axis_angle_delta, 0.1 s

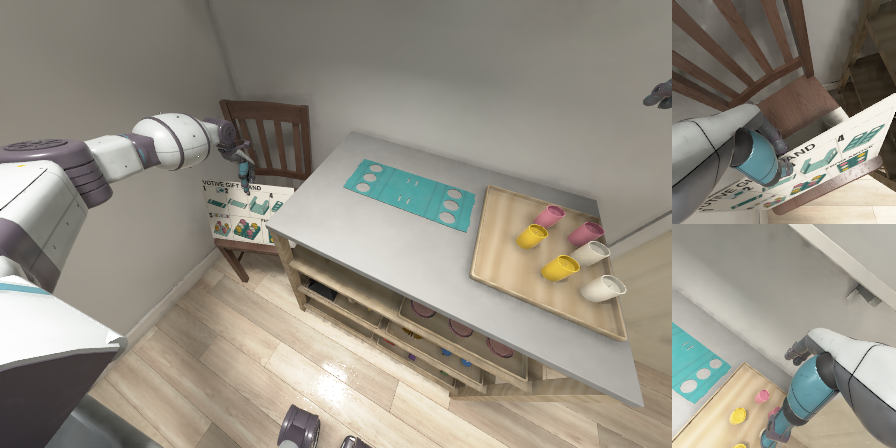R 725 -337 1208, 0 0 -100, 100 0 0, 119, tips 21 -13 152, 30 130 154, 6 130 155. L 726 648 714, -47 -14 -87, -84 -23 49, 0, tips 23 -48 153, 31 -65 154, 6 -66 154. Base. Head 22 52. Camera 209 29 1375, 57 23 -79, 38 -93 0

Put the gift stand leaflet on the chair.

right position: 0.0 -0.1 0.0
left position: 0.7 0.3 -1.3; rotation: 0.94 0.24 0.24 0.2; thumb: 0.4 -2.9 -1.3; index: -0.2 1.9 -0.9; middle: 0.1 0.8 -0.4
base: 0.0 0.0 0.0
head: -0.1 -0.1
